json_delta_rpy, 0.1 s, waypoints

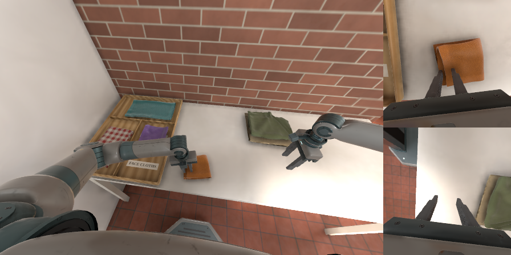R 497 -409 961, 0 0 -100, 100 0 0, 60. L 441 75 827, 3 -13 -99, 20 -97 13, 28. Base. Head 8 50. Camera 131 9 1577, 63 9 -77, 14 -99 0

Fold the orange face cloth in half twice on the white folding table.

{"right": {"position": {"x": 0.4, "y": 0.0, "z": 0.0}, "rotation": {"roll": -0.2, "pitch": -0.2, "yaw": -0.1}}, "left": {"position": {"x": 0.9, "y": -7.0, "z": 2.7}, "rotation": {"roll": 4.2, "pitch": 1.2, "yaw": 0.0}, "grip": 0.24}, "base": {"forward": 0.5, "left": 0.0, "turn_left": 0.0}, "head": {"pan": -0.5, "tilt": -0.1}}
